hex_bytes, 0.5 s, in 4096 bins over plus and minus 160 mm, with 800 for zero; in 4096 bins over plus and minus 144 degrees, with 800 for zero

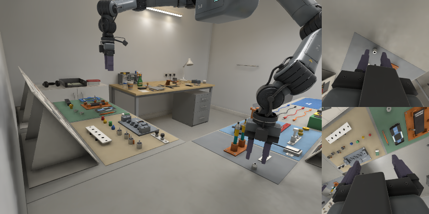R -276 74 977, 0 100 0, -40 0 91, 94. L 334 313 526, 0 100 0, -86 0 51, 36. Base. Camera 360, 1 28 96, 100 -4 0

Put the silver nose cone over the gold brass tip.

8008008008008008000007EF7F68648008008009E2800800800
